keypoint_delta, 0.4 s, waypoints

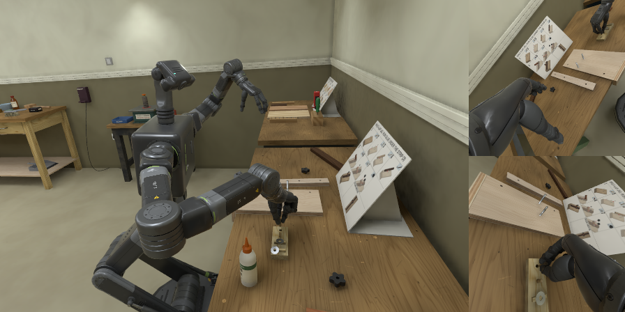R 108 544 794, 1 100 -2, 62 1 78, 0, tips 15 38 124, 24 51 126, 7 54 126, -10 40 63, -22 39 58. L 62 302 1342, 0 100 0, -80 0 60, 96, tips 15 12 123, 21 -106 124, 4 -106 125, -13 -107 122, -28 -104 102. Base. Camera 1466, -3 37 93, 100 7 0

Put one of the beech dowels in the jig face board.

R455485654507501500496501506t500503499i500499500m500498499r500500500l501500500 L500500501
